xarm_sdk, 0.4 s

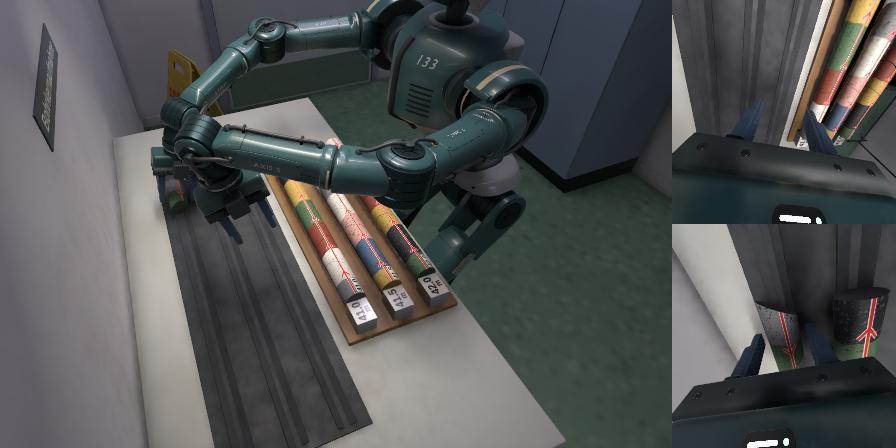R 657 -106 28, 26 1 -96, -96 0 -26, 56. L 538 200 151, -26 1 -96, -96 0 26, 56. Base. Camera 626 800 732, -27 -66 -70, -92 39 -1
right.set_servo_cartesian([657.5, -106.0, 28.0, -164.7, 0.4, -89.9])
right.set_gripper_position(435)
left.set_servo_cartesian([538.5, 199.6, 150.6, 164.7, 0.4, -90.2])
left.set_gripper_position(435)
base.move(0.0, 0.0, 0.0)

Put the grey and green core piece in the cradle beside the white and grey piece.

right.set_servo_cartesian([657.2, -106.2, 28.4, -164.6, 0.4, -89.9])
right.set_gripper_position(126)
left.set_servo_cartesian([538.3, 199.3, 150.2, 164.7, 0.4, -90.2])
base.move(0.0, 0.3, 0.0)
